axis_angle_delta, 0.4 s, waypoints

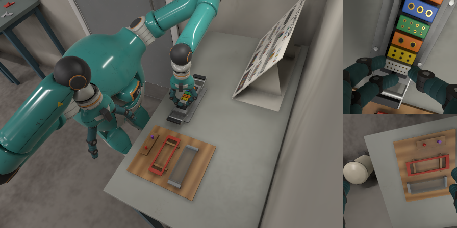R 372 -232 260, 0 0 -100, 0 100 0, 126, tips 0 -75 146, 12 74 147, -12 74 147. L 371 87 59, -3 -9 -100, 90 42 -7, 17, tips 0 18 144, 12 -24 147, -12 -9 142. Base. Camera 785 -373 793, -45 42 -79, 80 58 -15

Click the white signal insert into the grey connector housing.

right position: 0.0 -0.1 0.0
left position: 0.0 0.0 -0.7; rotation: 0.65 -0.63 -0.42 0.2; gripper: 0.2; thumb: 0.0 -1.0 -0.3; index: 0.0 2.0 -0.7; middle: 0.0 0.1 0.0
